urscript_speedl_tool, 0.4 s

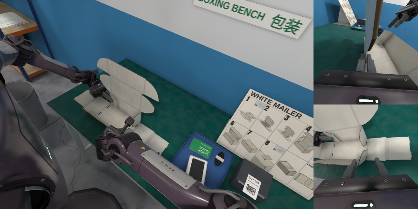R -75 619 385, 14 73 67, 88 23 -43, 50. L -180 684 642, 78 19 -60, -60 -6 -80, 5. Base. Camera 732, 7 74 67, 100 -9 0

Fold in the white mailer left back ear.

speedl(in_tool([-0.010, -0.018, 0.132, -0.43, 0.18, -0.09]), a=5) # right
rq_move(140) # right
speedl(in_tool([-0.001, 0.000, -0.001, 0.00, 0.00, 0.00]), a=5) # left
rq_move(244) # left
set_base([0.000, 0.000, 0.000])
